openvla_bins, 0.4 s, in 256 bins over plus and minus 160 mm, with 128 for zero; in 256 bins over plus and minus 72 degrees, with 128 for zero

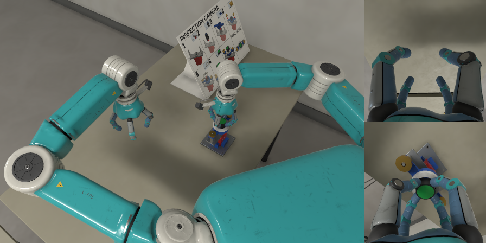R 138 -1 985, 0 62 78, 49 -68 54, 27, tips 0 -19 123, 20 0 122, 0 21 123, -21 0 123. L -150 14 854, 0 62 78, 99 -12 9, 67, tips 0 40 123, 40 0 123, 0 -41 124, -40 0 123. Camera 897, 0 -62 -78

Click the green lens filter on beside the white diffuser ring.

128 128 128 128 130 131 25 128 128 128 128 128 128 128 128 129 128 128 129 128 128 128 128 128 128 137 128 128 128 128 128 128 128 128 128 128 128 128
